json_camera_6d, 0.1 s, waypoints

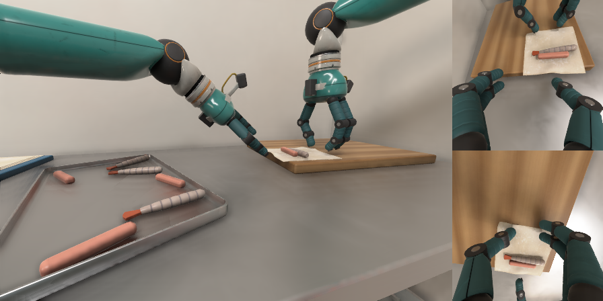R 216 -21 401, 8 97 21, 42 15 -90, 38, tips 0 -28 146, 12 27 146, -12 27 146. L 65 -23 413, 71 56 43, 18 44 -88, 80, tips 0 49 146, 12 -48 147, -12 -48 147. Base. Head -18 12. Camera 958, 0 -98 -21
{"right": {"position": [0.216, -0.021, 0.401], "rotation": [0.906, -0.160, 0.392, 0.415, 0.155, -0.896], "gripper": 0.038, "thumb": [0.000, -0.028, 0.146], "index": [0.012, 0.027, 0.146], "middle": [-0.012, 0.027, 0.146]}, "left": {"position": [0.065, -0.023, 0.413], "rotation": [0.682, -0.700, -0.211, 0.179, 0.440, -0.880], "gripper": 0.080, "thumb": [0.000, 0.049, 0.146], "index": [0.012, -0.048, 0.147], "middle": [-0.012, -0.048, 0.147]}, "base": [0.000, 0.000, 0.000], "head": [-0.313, 0.209]}

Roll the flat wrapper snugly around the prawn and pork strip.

{"right": {"position": [0.217, -0.019, 0.402], "rotation": [0.916, -0.160, 0.369, 0.391, 0.146, -0.909], "gripper": 0.038, "thumb": [0.000, -0.028, 0.146], "index": [0.012, 0.027, 0.146], "middle": [-0.012, 0.027, 0.146]}, "left": {"position": [0.064, -0.019, 0.415], "rotation": [0.682, -0.700, -0.211, 0.179, 0.440, -0.880], "gripper": 0.080, "thumb": [0.000, 0.050, 0.146], "index": [0.012, -0.048, 0.147], "middle": [-0.012, -0.048, 0.147]}, "base": [0.000, 0.000, 0.000], "head": [-0.312, 0.209]}
